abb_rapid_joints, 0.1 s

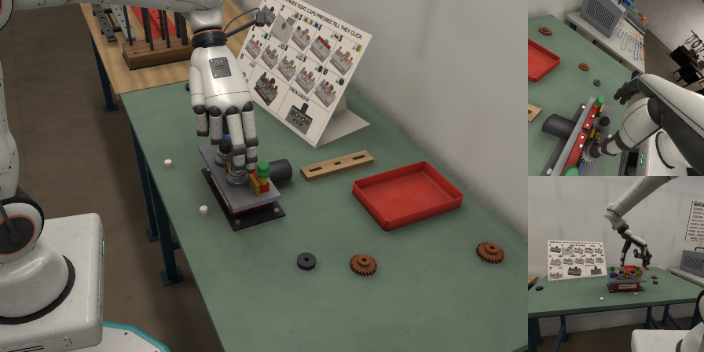R joints -34 5 105 -67 110 90, 483 133 164, 0 0 -100, 8 -100 0, 113, tips 21 -2 177, 33 134 178, 9 131 178, -14 58 94, -30 55 85. Torso joints 392. Base. Camera 358 -676 755, 17 75 -64, 98 -22 0
MoveAbsJ [-34.0,5.4,104.8,-66.9,109.7,89.7], vmax, fine, tool0;
g_MoveTo 113.4;
Set_thumb [21.2,-2.1,177.4];
Set_index [33.3,133.9,178.3];
Set_middle [8.6,131.3,178.1];
Set_ring [-13.8,57.6,94.0];
Set_little [-29.8,55.5,84.8];
Set_torso [392.1];
Set_base [0.0,0.0,0.0];

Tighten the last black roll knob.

g_MoveTo 96.7;
Set_thumb [21.2,6.3,176.4];
Set_index [33.3,123.1,178.3];
Set_middle [8.6,119.4,178.1];
Set_ring [-13.8,57.6,93.5];
Set_little [-29.9,55.4,84.5];
